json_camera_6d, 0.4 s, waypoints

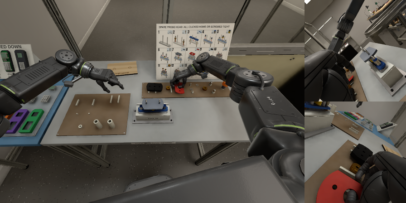R 139 -82 714, -22 75 62, -97 -15 -17, 13, tips 14 21 90, 14 58 92, 5 36 62, -8 33 55, -18 33 50. L -165 -53 539, 42 58 69, -90 16 42, 46, tips 12 1 103, 13 -79 103, 5 -36 62, -8 -33 55, -18 -32 50. Base. Head -13 53. Camera 535, 0 -59 -80
{"right": {"position": [0.139, -0.082, 0.714], "rotation": [0.035, 0.645, -0.764, -0.975, -0.147, -0.169], "gripper": 0.013, "thumb": [0.014, 0.021, 0.090], "index": [0.014, 0.058, 0.092], "middle": [0.005, 0.036, 0.062], "ring": [-0.008, 0.033, 0.055], "little": [-0.018, 0.033, 0.050]}, "left": {"position": [-0.165, -0.053, 0.539], "rotation": [-0.135, 0.797, -0.589, -0.895, 0.157, 0.417], "gripper": 0.046, "thumb": [0.012, 0.001, 0.103], "index": [0.013, -0.079, 0.103], "middle": [0.005, -0.036, 0.062], "ring": [-0.008, -0.033, 0.055], "little": [-0.018, -0.032, 0.050]}, "base": [0.000, 0.000, 0.000], "head": [-0.228, 0.931]}

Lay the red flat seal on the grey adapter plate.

{"right": {"position": [0.139, -0.082, 0.714], "rotation": [0.035, 0.645, -0.764, -0.975, -0.147, -0.169], "gripper": 0.004, "thumb": [0.014, 0.026, 0.090], "index": [0.015, 0.049, 0.092], "middle": [0.005, 0.036, 0.062], "ring": [-0.009, 0.034, 0.056], "little": [-0.017, 0.033, 0.050]}, "left": {"position": [-0.165, -0.053, 0.539], "rotation": [-0.134, 0.797, -0.589, -0.895, 0.157, 0.417], "gripper": 0.046, "thumb": [0.012, 0.001, 0.102], "index": [0.013, -0.079, 0.103], "middle": [0.005, -0.036, 0.062], "ring": [-0.008, -0.033, 0.054], "little": [-0.018, -0.032, 0.050]}, "base": [0.000, 0.000, 0.000], "head": [-0.227, 0.930]}
